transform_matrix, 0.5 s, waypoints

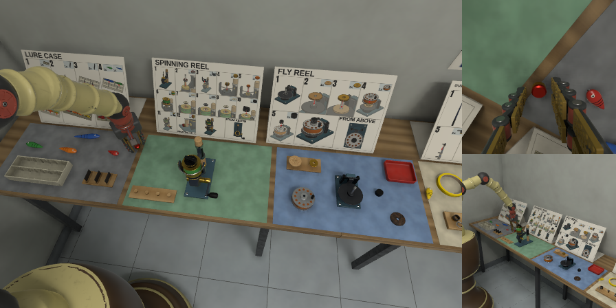R 642 -180 32, 19 8 -98, -38 93 0, 37. Base. Camera -58 -470 932, 54 -7 -84, -17 -99 -2
matrix: -0.905 -0.378 0.195 0.642 -0.371 0.926 0.077 -0.180 -0.209 -0.002 -0.978 0.032; gripper: 0.037
base: 0.000 0.000 0.000

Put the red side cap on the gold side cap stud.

matrix: -0.904 -0.379 0.197 0.643 -0.371 0.925 0.076 -0.179 -0.211 -0.004 -0.977 0.027
